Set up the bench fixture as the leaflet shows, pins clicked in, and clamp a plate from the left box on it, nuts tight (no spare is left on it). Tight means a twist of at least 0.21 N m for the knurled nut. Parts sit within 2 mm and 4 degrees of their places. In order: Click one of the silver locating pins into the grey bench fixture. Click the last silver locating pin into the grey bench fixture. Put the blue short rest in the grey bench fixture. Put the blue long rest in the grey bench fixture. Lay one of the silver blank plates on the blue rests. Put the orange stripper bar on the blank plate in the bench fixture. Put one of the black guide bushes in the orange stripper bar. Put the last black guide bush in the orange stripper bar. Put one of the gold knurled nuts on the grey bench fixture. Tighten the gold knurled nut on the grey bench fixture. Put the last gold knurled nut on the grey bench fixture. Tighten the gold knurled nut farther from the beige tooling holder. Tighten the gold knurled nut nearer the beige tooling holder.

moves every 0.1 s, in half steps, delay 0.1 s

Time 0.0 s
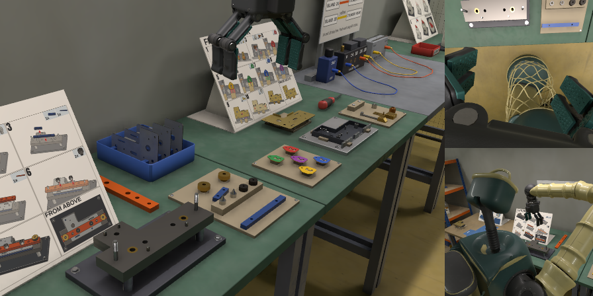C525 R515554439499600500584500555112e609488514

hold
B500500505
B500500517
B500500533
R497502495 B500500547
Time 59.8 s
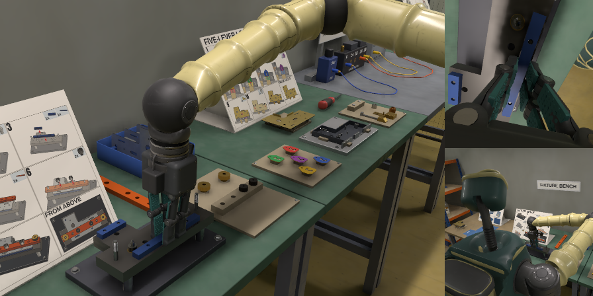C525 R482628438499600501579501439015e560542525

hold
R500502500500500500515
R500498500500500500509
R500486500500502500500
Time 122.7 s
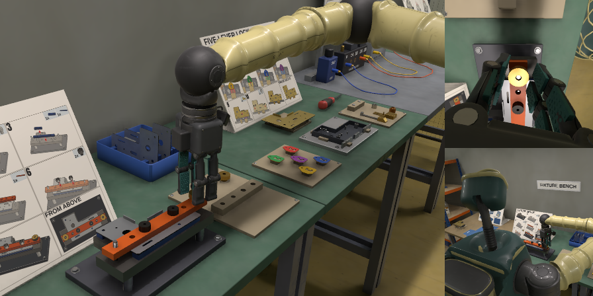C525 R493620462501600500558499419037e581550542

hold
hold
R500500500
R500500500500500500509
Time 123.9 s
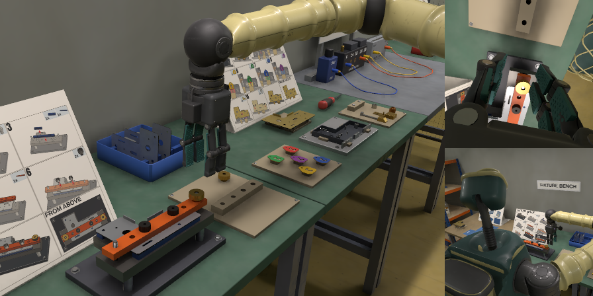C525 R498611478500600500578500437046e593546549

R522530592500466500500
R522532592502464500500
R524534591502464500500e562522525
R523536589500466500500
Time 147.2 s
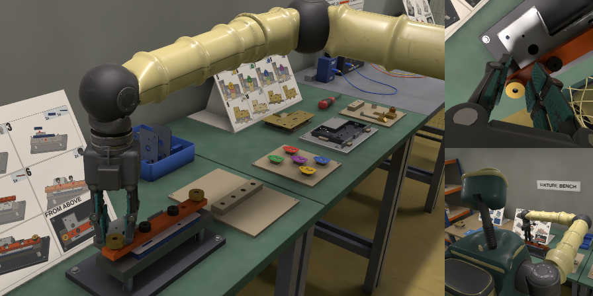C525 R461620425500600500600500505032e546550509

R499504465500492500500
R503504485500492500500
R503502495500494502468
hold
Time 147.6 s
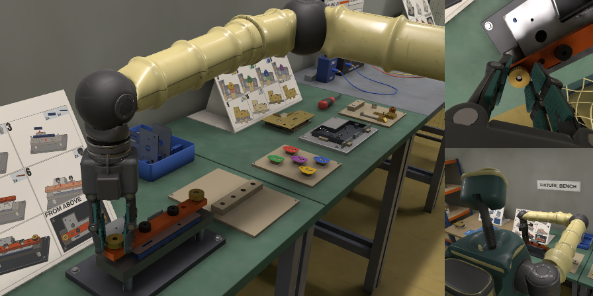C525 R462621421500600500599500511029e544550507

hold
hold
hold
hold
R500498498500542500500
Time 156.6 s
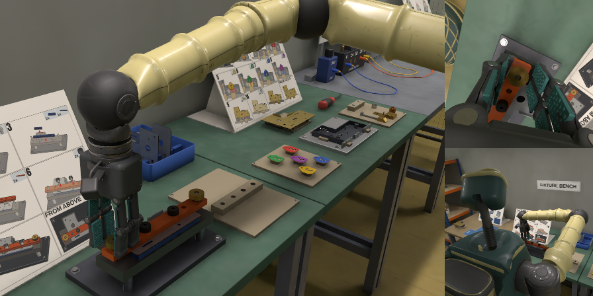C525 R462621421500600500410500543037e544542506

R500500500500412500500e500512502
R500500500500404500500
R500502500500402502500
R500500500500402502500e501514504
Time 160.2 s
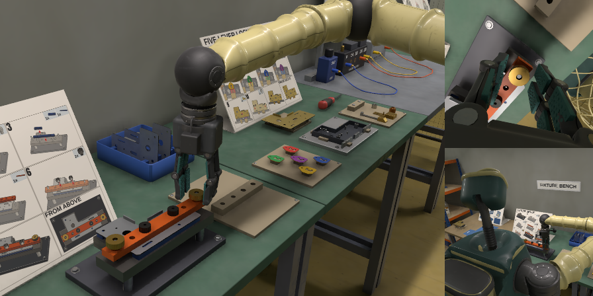C525 R493620462500600500595500469043e581549542

R500500500500500500489
hold
hold
hold
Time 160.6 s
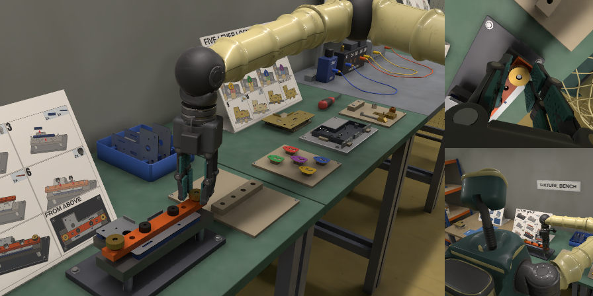C525 R493620462500600500595500469031e581549542

hold
hold
R500500500500500500469
hold
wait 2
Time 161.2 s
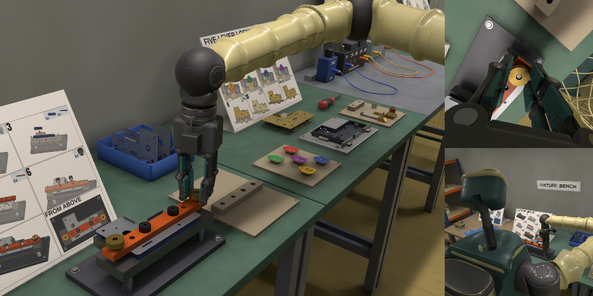C525 R493620462500600500595500470027e581549542

hold
hold
R500500500500544500500e500504500
R500500500500586500500
R500500500500488500500
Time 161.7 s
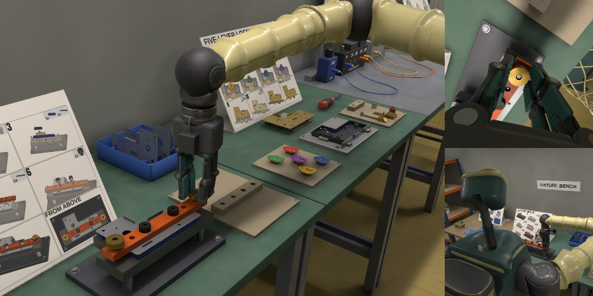C525 R493620462500600499581500442027e581549542

hold
hold
hold
R500500500500498500500
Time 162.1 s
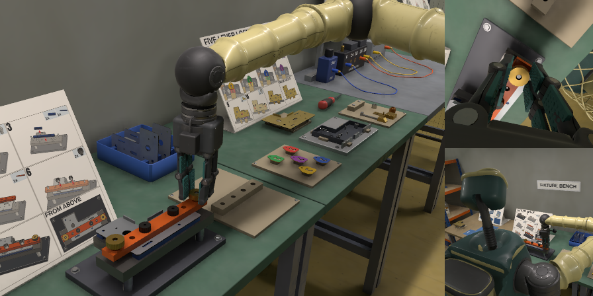C525 R493620462500600500593499464027e581548542

R500500500500504500500
R500500500500540500500e500506500
R500500500502578500500
R500500500502570500500
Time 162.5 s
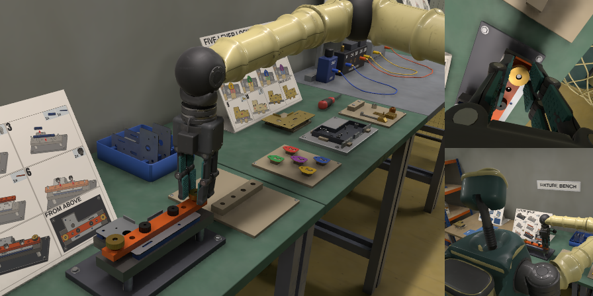C525 R493620462500600500580500440027e581548542

R500500500500530500500
hold
hold
R500500500500502500515
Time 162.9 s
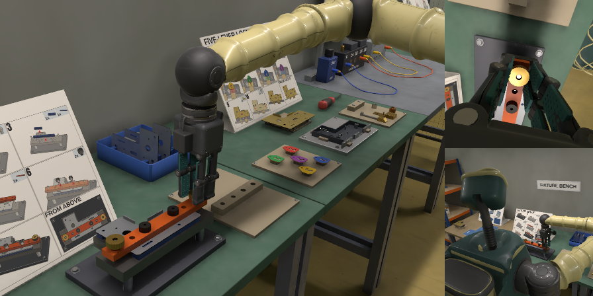C525 R493620462500600500572500430026e581548542

R500500500500502500511
hold
hold
R500494498
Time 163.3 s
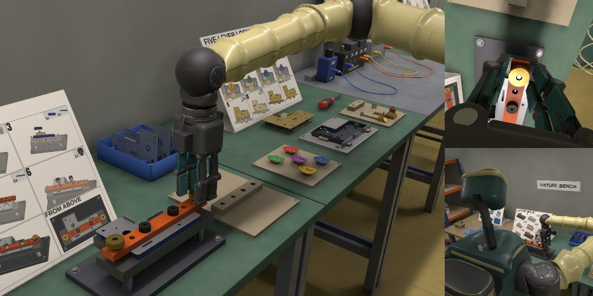C525 R493621462500600500571500430037e581548542

R500482498
R502466500
R506448501e509480504
R515436503500500500523
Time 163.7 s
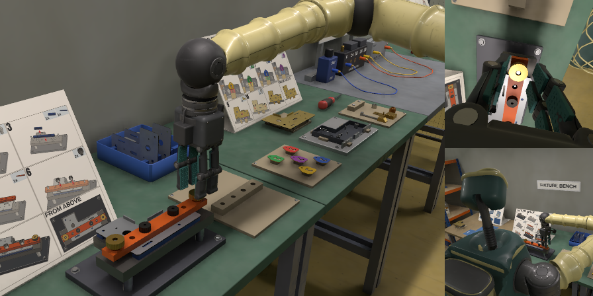C525 R494613462500600500571500430037e582545543

R532434506
R549436509
R561438513
R570440515e556474524
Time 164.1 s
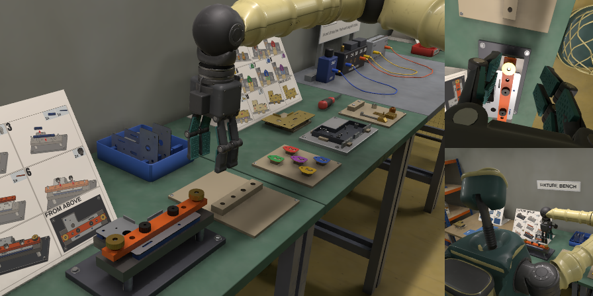C525 R503599464500600500571500430060e591537547

R570442513e557476524
R560452513e550478519
R542464508e535484512
R525480503
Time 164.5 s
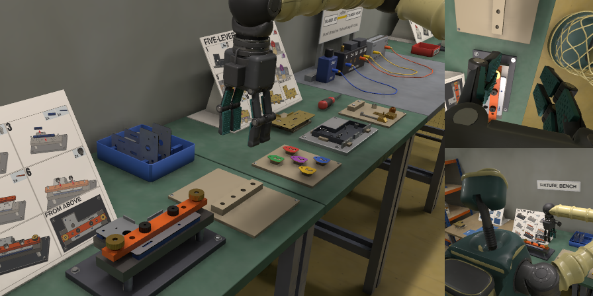C525 R516589466499600500571500430060e602533551

hold
hold
hold
hold
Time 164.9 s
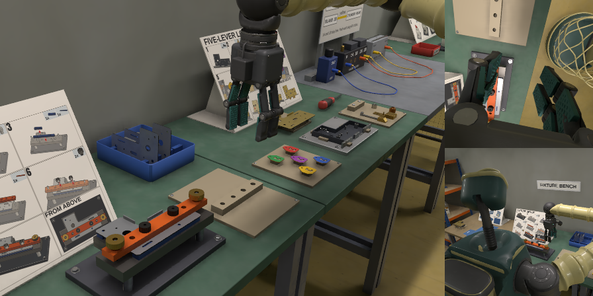C525 R517588467500600500571500430060e603532552

hold
hold
hold
hold
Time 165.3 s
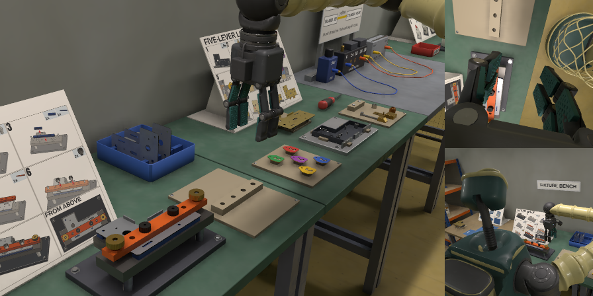C525 R517588467500600500571500430060e603532552

hold
hold
hold
hold
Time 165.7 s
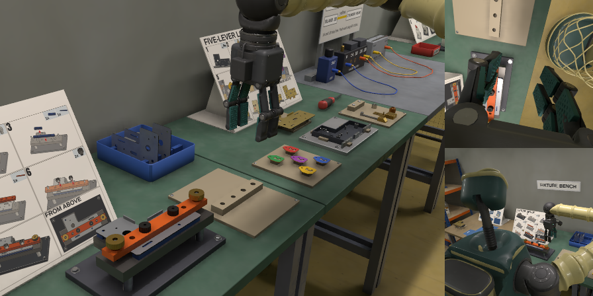C525 R517588467500600500571500430060e603532552

done
